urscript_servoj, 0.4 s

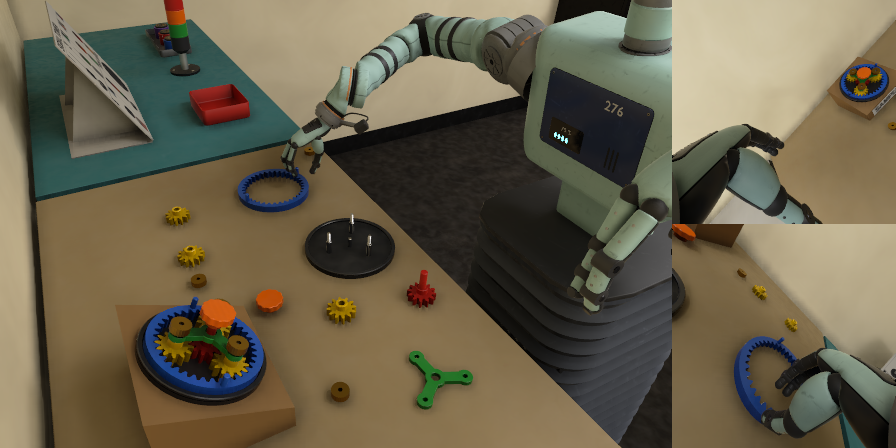R joints -11 80 3 126 60 -63 69, 403 -417 43, 9 -1 -100, 99 -14 9, 27, tips 13 20 104, 18 59 105, 4 60 105. L joints 87 94 -41 109 127 -109 75, 452 332 374, 0 0 -100, -100 0 0, 81, tips 13 10 103, 18 -89 104, 3 -90 105. Torso joints 265. Base. Camera 765 490 620, -35 -72 -60, -90 44 0
servoj([-0.2005, 1.3990, 0.0528, 2.1975, 1.0425, -1.1009, 1.2058]) # right
rq_move(170) # right
set_thumb([0.013, 0.020, 0.104]) # right
set_index([0.018, 0.059, 0.105]) # right
set_middle([0.004, 0.060, 0.105]) # right
servoj([1.5131, 1.6348, -0.7148, 1.8986, 2.2217, -1.8976, 1.3046]) # left
rq_move(0) # left
set_thumb([0.013, 0.010, 0.103]) # left
set_index([0.018, -0.089, 0.104]) # left
set_middle([0.003, -0.090, 0.105]) # left
set_torso([0.265])
set_base([0.000, 0.000, 0.0000])

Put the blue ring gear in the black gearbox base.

servoj([-0.1682, 1.3466, -0.0129, 2.1819, 0.9788, -1.1009, 1.2041]) # right
rq_move(166) # right
set_thumb([0.013, 0.019, 0.104]) # right
set_index([0.018, 0.060, 0.104]) # right
set_base([0.000, 0.000, 0.0001])
